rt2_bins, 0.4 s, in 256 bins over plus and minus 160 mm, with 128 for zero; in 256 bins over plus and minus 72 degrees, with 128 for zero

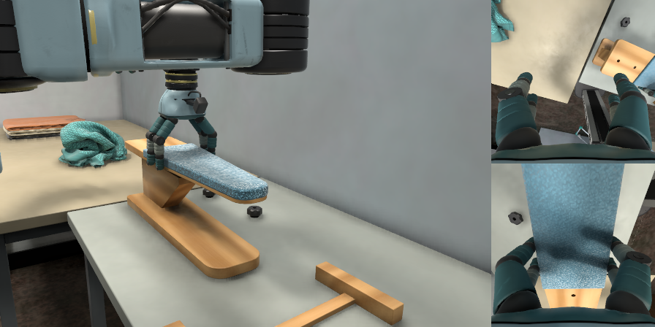R 454 -59 930, 1 3 -100, -95 33 0, 91, tips 19 -53 131, 19 54 132, -19 58 132, -19 -59 132. L 503 243 1097, 0 0 -100, 0 -100 0, 112, tips 19 66 131, 19 -66 131, -19 -66 131, -19 66 131. Base. Camera -70 -618 1115, 77 59 -25, 61 -79 1

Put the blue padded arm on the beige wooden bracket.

0 128 127 124 128 128 128 81 127 129 128 129 127 127 128 128 128 128 127 128 128 128 128 128 128 128 0 128 128 128 128 128 128 128 128 128 128 128 128 128 128 128
